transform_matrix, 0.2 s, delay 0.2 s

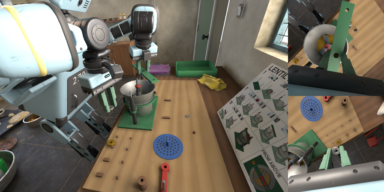R 360 -250 1032, 1 0 -100, -34 -94 0, 22. L 417 17 1047, -14 22 -97, 84 55 0, 32. Base. Camera 555 -554 1265, -21 83 -52, 98 20 -9
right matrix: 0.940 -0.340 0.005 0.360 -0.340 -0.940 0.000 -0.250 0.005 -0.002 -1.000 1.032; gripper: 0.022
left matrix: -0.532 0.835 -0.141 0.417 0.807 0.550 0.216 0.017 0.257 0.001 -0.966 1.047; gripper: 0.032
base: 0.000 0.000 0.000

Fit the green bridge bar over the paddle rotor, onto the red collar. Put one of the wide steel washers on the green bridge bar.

right matrix: 0.940 -0.340 0.004 0.360 -0.340 -0.940 0.001 -0.250 0.004 -0.002 -1.000 1.032; gripper: 0.000
left matrix: -0.263 0.963 -0.067 0.401 0.931 0.271 0.246 0.008 0.255 0.002 -0.967 1.041; gripper: 0.000
